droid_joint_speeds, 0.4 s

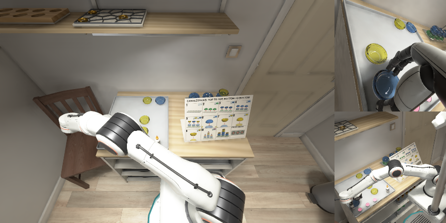R joints -62 61 61 -63 87 97, 498 540 40, 0 -1 -100, 73 -68 1, 79, tips 21 14 176, 34 115 178, 9 115 178, -14 58 81, -31 58 73. Torso joints 586. Base. Head 0 50. Camera 18 160 828, 64 0 -77, 0 -100 0

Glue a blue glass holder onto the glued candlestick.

[0.03, -0.16, 0.09, -0.02, 0.05, -0.08, 0.53, 0.000, 0.000, 0.000, 0.000, 0.000, 0.000, 0.000, 0.000, 0.000, -0.001, 0.004, -0.002, -0.001, 0.002, -0.001, 0.000, 0.000, 0.000, 0.000, 0.00, 0.00]
